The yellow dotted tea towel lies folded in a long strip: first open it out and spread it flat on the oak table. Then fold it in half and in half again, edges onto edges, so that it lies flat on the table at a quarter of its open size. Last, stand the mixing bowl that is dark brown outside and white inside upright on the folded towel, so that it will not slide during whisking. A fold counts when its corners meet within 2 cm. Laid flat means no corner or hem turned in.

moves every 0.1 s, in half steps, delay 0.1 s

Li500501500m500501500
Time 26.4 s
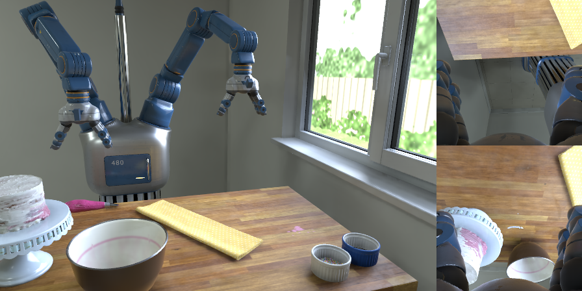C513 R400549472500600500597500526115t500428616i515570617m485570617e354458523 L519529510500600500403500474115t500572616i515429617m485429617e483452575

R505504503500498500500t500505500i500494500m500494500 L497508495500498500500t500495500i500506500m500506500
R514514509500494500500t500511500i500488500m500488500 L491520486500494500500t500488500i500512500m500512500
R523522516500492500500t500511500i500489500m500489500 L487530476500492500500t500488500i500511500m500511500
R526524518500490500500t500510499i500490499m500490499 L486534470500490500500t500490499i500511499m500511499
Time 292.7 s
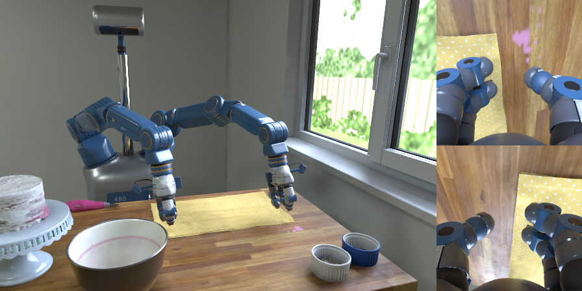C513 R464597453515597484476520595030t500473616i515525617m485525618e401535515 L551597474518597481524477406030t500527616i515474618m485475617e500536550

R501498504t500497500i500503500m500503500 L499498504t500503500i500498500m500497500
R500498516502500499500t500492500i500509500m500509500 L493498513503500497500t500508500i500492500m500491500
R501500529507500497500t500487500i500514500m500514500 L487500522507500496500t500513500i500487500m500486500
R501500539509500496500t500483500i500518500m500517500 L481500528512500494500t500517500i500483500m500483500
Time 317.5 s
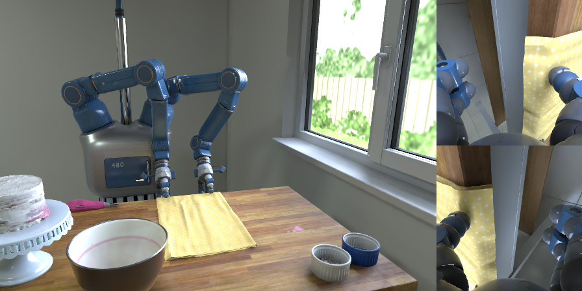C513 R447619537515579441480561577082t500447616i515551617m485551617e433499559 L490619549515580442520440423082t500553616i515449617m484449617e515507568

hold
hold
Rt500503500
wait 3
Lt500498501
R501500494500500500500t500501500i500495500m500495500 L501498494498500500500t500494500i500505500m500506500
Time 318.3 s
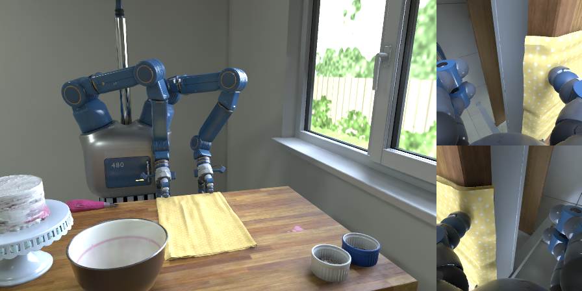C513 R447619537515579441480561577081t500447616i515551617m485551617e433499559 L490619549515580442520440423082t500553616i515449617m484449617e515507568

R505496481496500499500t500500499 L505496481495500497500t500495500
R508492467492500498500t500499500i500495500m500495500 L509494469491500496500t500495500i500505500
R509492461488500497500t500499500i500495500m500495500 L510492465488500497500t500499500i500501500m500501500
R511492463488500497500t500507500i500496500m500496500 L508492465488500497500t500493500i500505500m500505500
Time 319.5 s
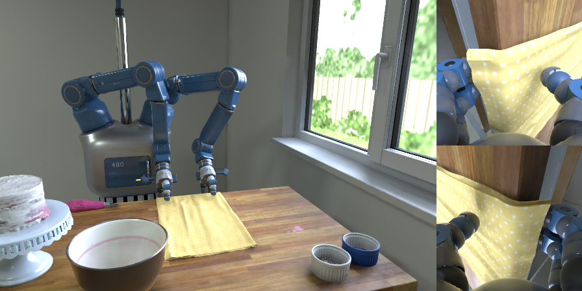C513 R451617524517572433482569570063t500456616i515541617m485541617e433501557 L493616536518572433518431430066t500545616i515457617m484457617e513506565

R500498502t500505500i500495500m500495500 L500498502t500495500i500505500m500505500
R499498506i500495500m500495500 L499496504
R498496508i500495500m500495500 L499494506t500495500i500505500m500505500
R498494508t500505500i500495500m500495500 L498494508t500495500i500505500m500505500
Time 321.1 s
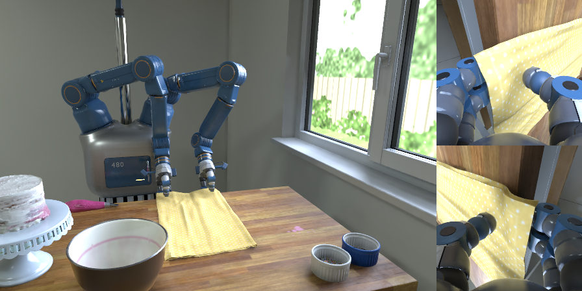C513 R450612528517573434482568571026t500475616i515524618m485524618e432495558 L492611539518573434518432429027t500525616i515475617m484475617e513501568

R499496504t500505500i500494500m500494500 L499496504t500495500i500505500m500505500
R499496504t500505500i500494500m500494500 L499496504t500495500i500505500m500505500
R499498504t500505500i500494500m500494500 L499498504t500495500i500506500m500506500
R499498504t500505500i500494499m500494499 L499498504t500495500i500506500m500506500
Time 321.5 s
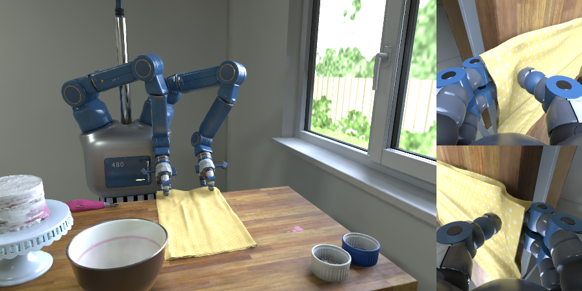C513 R450611529517573434482568571015t500481616i515518618m485518618e432495559 L492610540518573434519432429016t500519616i515480618m484480618e513500568

R499500506t500505500i500492502m500492502 L499500504t500495500i500506500m500506500
R499500506t500505500i500493502m500493502 L499500506t500494499i500507502m500507502
R497502505t500505500i500492500m500492500 L499502506t500494500i500507502m500508502
Rt500505500i500493498m500493498 L499502506t500495500i500508500m500508500
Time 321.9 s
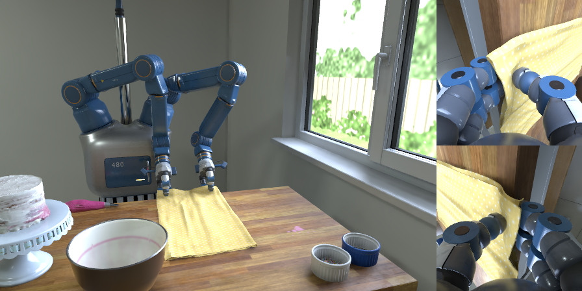C513 R449611530517573434482568571003t500486616i515512621m485512621e432495559 L492610541518573434519432429005t500514616i515486620m484486620e514500569

R499502504t500506500i500494498m500494498 L499502504t500495500
Rt500506500 L497502503t500494500i500506498m500506498
R500498502t500506499 Lt500494500i500504498
Rt500503499 L500500502
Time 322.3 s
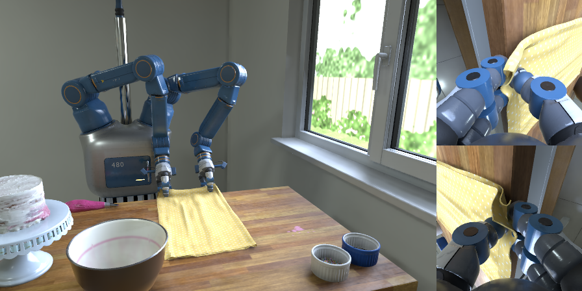C513 R449611530517573434482568571000t500490617i515509620m485509620e432495560 L491611542518573434518432429000t500509617i515492620m484491620e514501569

R500498500t500501498 L500498502t500498498
Rt500504498i499500500m500499500 Lt500499498
Rt500507496i500498499m500497499 Lm501500500
Rt500509495i500497498m500496498 Lt500494498i499500500m501501500
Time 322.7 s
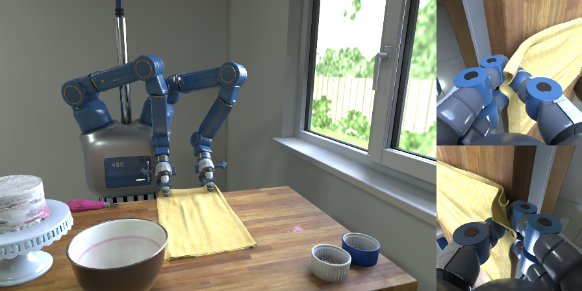C513 R449611530517573434482568571000t500491617i515509620m485509620e432495560 L491611542518573434518432429000t500509617i516492619m484491620e514501569

Lt500491496i499502499m501503498
Rt500508496 Lm501504498
Lt500492495i499504498
Lm501504498
hold
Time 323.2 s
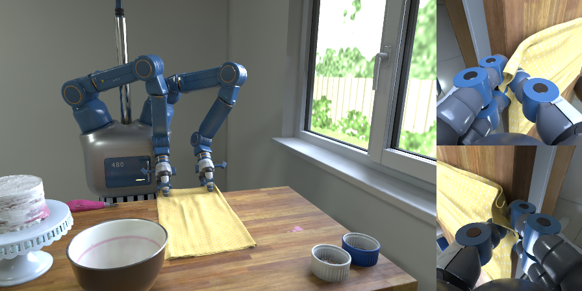C513 R449611530517573434482568571000t500492617i516508619m485510620e432495560 L491611542518573434518432429000t500507617i516491620m484491620e514501569

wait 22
Ri499496498
hold
hold
hold
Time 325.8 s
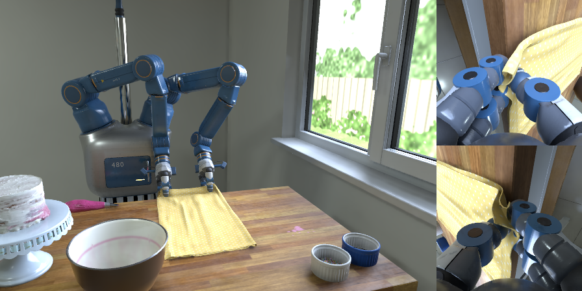C513 R449611530517573434482568571000t500493617i517508620m485510621e432495560 L491611542518573434518432429000t500507617i516491620m484491620e514501569

hold
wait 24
R500488500502500500500 L500490500502500500500
R500476500504500501500 L500478500504500501500
R500468498508500502500 L500466498506500501500
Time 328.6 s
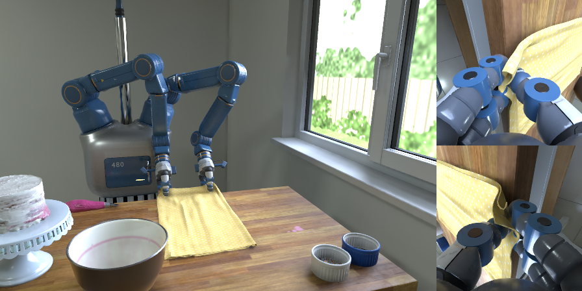C513 R449609530517574435481568571000t500493617i517508620m485510621e432494559 L491610542518574435519433428000t500507617i516491620m484491620e514500569

R499462498510500502500 L501460496510500502500
R499452496514500503500 L501452494514500503500e464416498
R501444496517500506500 L501444494519502505500
R500436492523502507500 L502436492525500506500
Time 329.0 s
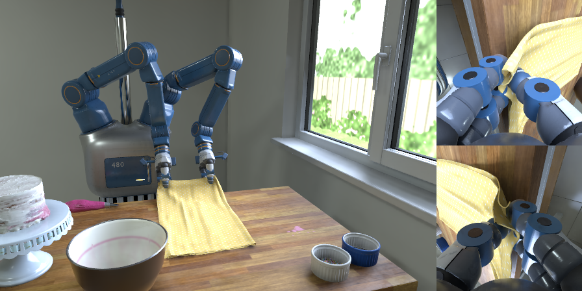C513 R449600529515580441480561577000t500493617i517508620m485510621e427483557 L492600541516580442520440423000t500507617i516491620m484491620e509486570

R500428492527502508500 L502430492527500508500
R502424492529500507500 L500424492527500508500
R504422493527500506500 L502420492527500506500
R504422493521500505500 L502420490523500505500
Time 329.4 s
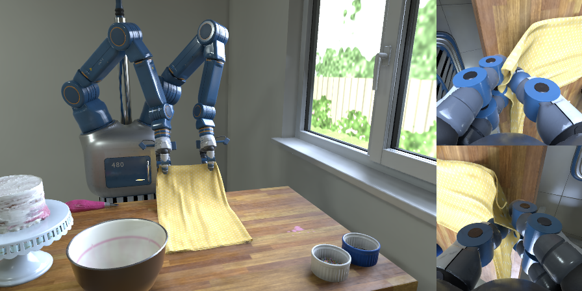C513 R450585528511590458478543587000t500493617i517508620m485510621e414467553 L492585539511590458522457413000t500507617i516491620m484491620e494462575

R502426492518498504500 L502426490518500504500
R500436492513498505500 L502436492514500503500
R501446494509500504500 L501444494510500502500
R503452497508500502500 L501450494506500501500
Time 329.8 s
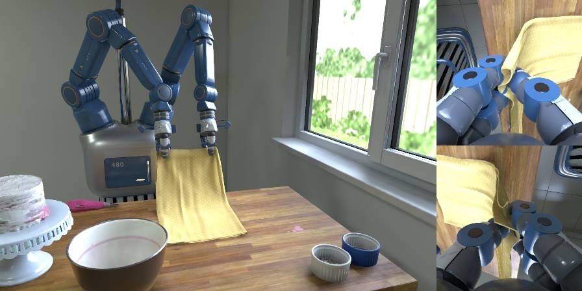C513 R450569526508595469476532592000t500493617i517508620m485510621e398458544 L492569537508595470524469408000t500507617i516491620m484491620e477448582

R500458498 L501456496504500501500
R500466498504500501500 L501464496504500501500
R500472498 L502474499
R500484498 L502484499
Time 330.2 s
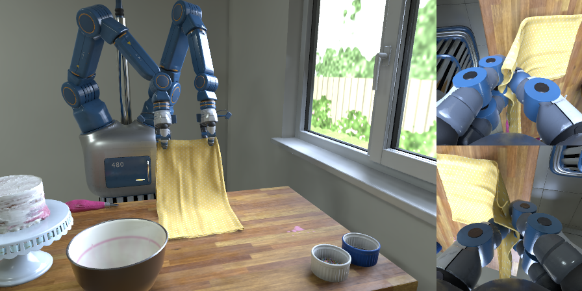C513 R450561525507596473476528593000t500493617i517508620m485510621e391455542 L492561537507596473524472407000t500507617i516491620m484491620e468443586

L502494499502500500500
L500498500
hold
hold
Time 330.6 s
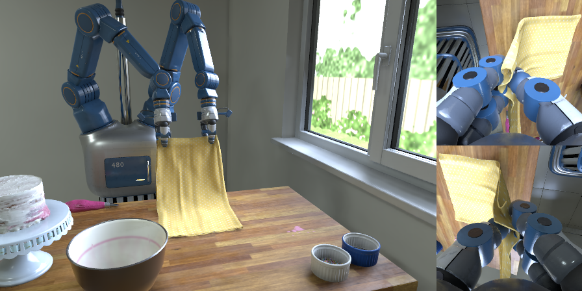C513 R451560525507596473476528593000t500493617i517508620m485510621e390455542 L493559536507596474524473407000t500507617i516491620m484491620e466442586

R500498502
hold
hold
R500500500
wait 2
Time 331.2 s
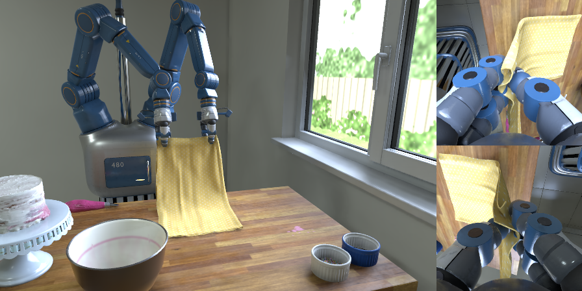C513 R451560525507596473476528593000t500493617i517508620m485510621e390455542 L492559537507596474524473407000t500507617i516491620m484491620e466442586

hold
hold
hold
hold
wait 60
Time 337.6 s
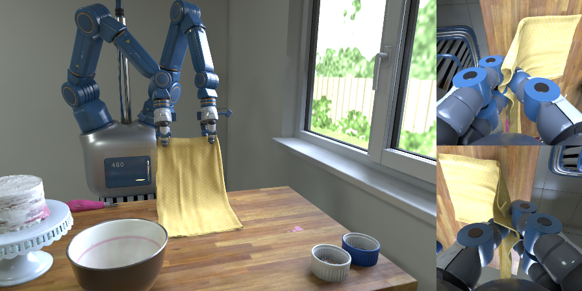C513 R451560525507596473476528593000t500493617i517508620m485510621e390455542 L492559537507596474524473407000t500507617i516491620m484491620e466442586

hold
hold
hold
hold
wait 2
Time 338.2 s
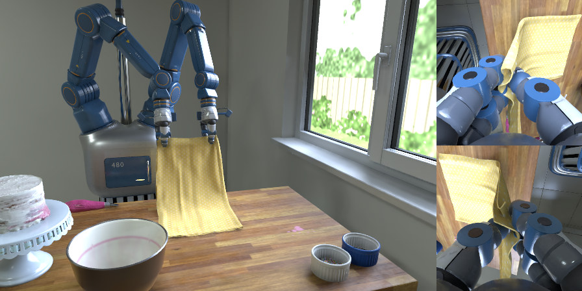C513 R451560525507596473476528593000t500493617i517508620m485510621e390455542 L492559537507596474524473407000t500507617i516491620m484491620e466442586

hold
hold
hold
hold
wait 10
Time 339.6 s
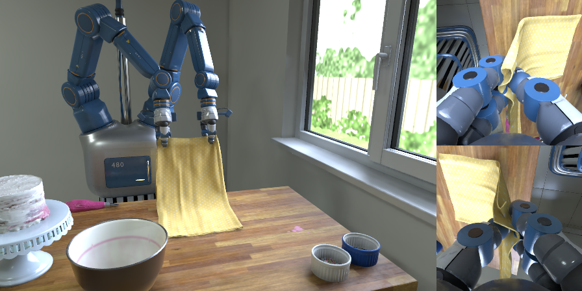C513 R451560525507596473476528593000t500493617i517508620m485510621e390455542 L492559537507596474524473407000t500507617i516491620m484491620e466442586

hold
hold
hold
R503500488 L503502488
R506502475502500500500 L506502475
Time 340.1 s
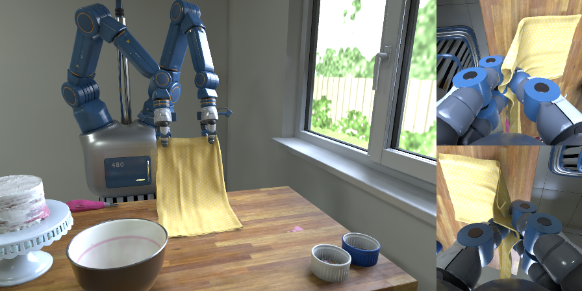C513 R451560525507596473476528593000t500493617i517508620m485510621e390455542 L492559536507596474524473407000t500507617i516491620m484491620e466442586

R507504461 L509504461502500500500
R509504453502500500500 L511504453
R510508447502500500500 L511508445502500500500
R514512440502500500500 L512512439502500500500
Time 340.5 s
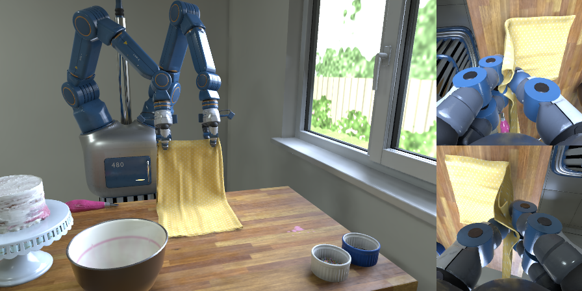C513 R452561516507596475476526593000t500493617i517508620m485510621e390458537 L495560527507597475524474406000t500507617i516491620m484491620e466444579

R514518431502500500500 L515518434502500500500
R515524427504500501500 L515522427502500500500
R515530427 L515530426502500500500
R513534427502500500500 L513536427502500500500
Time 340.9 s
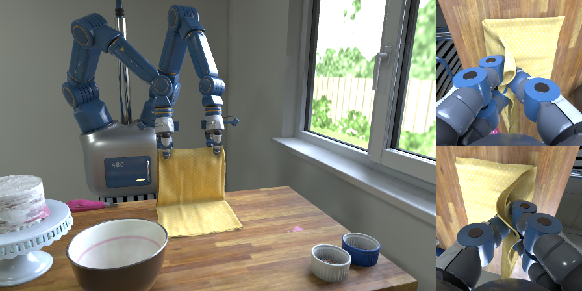C513 R456565501506597477476524594000t500493617i517508620m485510621e391465529 L498565512506597477524476406000t500507617i516491620m484491620e466450565

R512542431502500500500 L512542431502500500500
R511548437502500500500 L513546433502500500500
R509552443 L512552439
R508552447500500500500 L511554445502500500500
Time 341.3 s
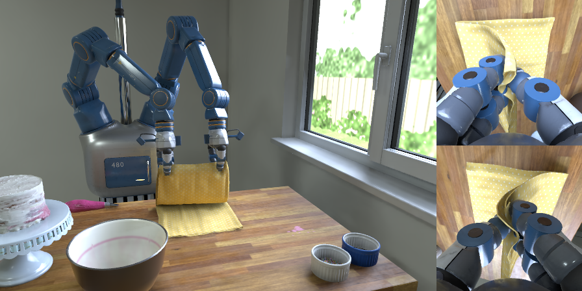C513 R458575486505598479475522595000t500493617i517508620m485510621e394478521 L501575497506598479524478405000t500507617i516491620m484491620e466461550

R508550455500500500500 L508550455
R507546461 L509546461
R505540468 L508540467
R504534472500500500500 L506534473
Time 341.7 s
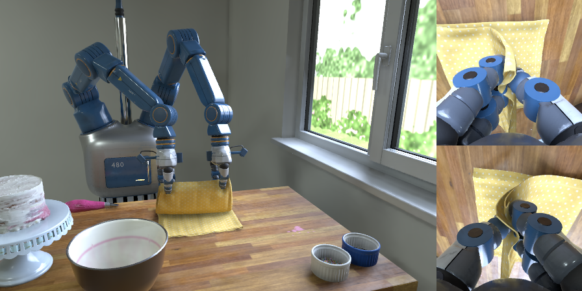C513 R460586476505598480475521595000t500493617i517508620m485510621e398490516 L503586487505598480524480405000t500507617i516491620m484491620e468474539

R503526478 L503526478
R504520484 L504520484
R502512492 L502510492
hold
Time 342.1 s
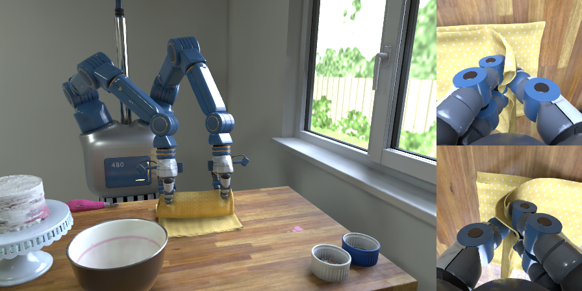C513 R461591472505598480475521595000t500493617i517508620m485510621e399498514 L504592482505598480524479405000t500507617i516491620m484491620e469481535

hold
hold
hold
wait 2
R500498502
